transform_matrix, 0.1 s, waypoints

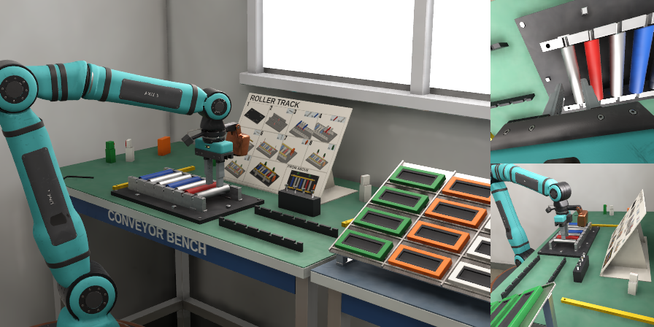R 445 -20 898, 0 0 -100, -29 96 0, 33. Base. Camera -496 -1936 1508, 46 85 -25, 88 -48 -1
matrix: -0.957 -0.290 0.003 0.445 -0.290 0.957 0.000 -0.020 -0.003 -0.001 -1.000 0.898; gripper: 0.033
base: 0.000 0.000 0.000

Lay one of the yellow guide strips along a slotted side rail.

matrix: -0.957 -0.289 0.003 0.487 -0.289 0.957 0.002 -0.055 -0.003 0.001 -1.000 0.919; gripper: 0.034
base: 0.000 -0.001 0.000
